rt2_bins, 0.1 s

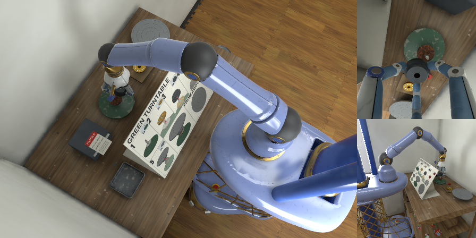R 620 65 117, 0 0 -100, 98 -17 0, 50, tips 0 -33 146, 30 18 146, -28 17 146. Base. Camera 228 406 1231, 12 -29 -95, -88 -48 4

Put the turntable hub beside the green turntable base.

0 122 119 126 127 128 109 190 128 128 128 128 128 128 128 128 128 128 128 128
